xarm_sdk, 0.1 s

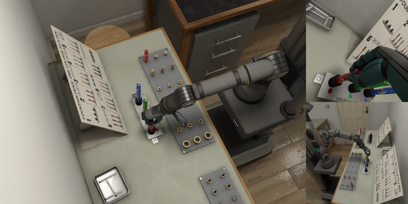R 561 48 963, -1 1 -100, 94 -34 -1, 4, tips 13 31 104, 19 46 105, 4 48 105. Base. Camera 776 476 2148, -19 -39 -90, -92 38 3
arm.set_servo_cartesian([560.9, 47.7, 963.4, -179.3, -0.5, 70.3])
arm.set_gripper_position(40)
arm.move_thumb(13.3, 30.7, 104.1)
arm.move_index(18.9, 46.5, 105.1)
arm.move_middle(3.5, 47.8, 104.9)
base.move(0.0, 0.0, 0.0)

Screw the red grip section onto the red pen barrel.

arm.set_servo_cartesian([560.9, 48.2, 964.1, -179.8, -0.1, 44.8])
arm.set_gripper_position(0)
arm.move_thumb(15.3, 42.6, 99.7)
arm.move_index(17.4, 38.4, 102.1)
arm.move_middle(3.9, 42.0, 102.3)
